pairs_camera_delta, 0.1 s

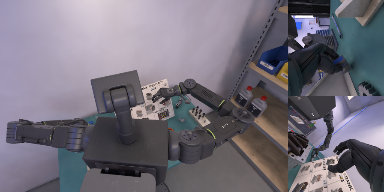R 79 33 910, -60 56 58, -78 -23 -59, 44, tips 13 11 104, 20 67 105, 5 67 105, -8 34 56, -18 33 50. L -248 253 1044, 56 8 82, -69 -50 52, 15, tips 13 -21 105, 20 -48 105, 6 -48 105, -9 -36 47, -18 -35 43. Base. Camera 976, -4 -70 -72

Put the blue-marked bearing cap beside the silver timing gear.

R: position x=+0 y=+0 z=+0 grip=-1 thumb thumb_x=+0 thumb_y=+0 thumb_z=+0 index index_x=+0 index_y=+0 index_z=+0 ring ring_x=+0 ring_y=+0 ring_z=+0 little little_x=+0 little_y=+0 little_z=+0 | L: position x=-7 y=+9 z=+2 rotation rx=+0.2 ry=+0.2 rz=-0.3 grip=-15 thumb thumb_x=+2 thumb_y=-21 thumb_z=-6 index index_x=-2 index_y=+11 index_z=-4 middle middle_x=-1 middle_y=+7 middle_z=-3 ring ring_x=+0 ring_y=+1 ring_z=+0 little little_x=+0 little_y=+0 little_z=+0 | base forward=+0 left=+0 turn_left=+0.0
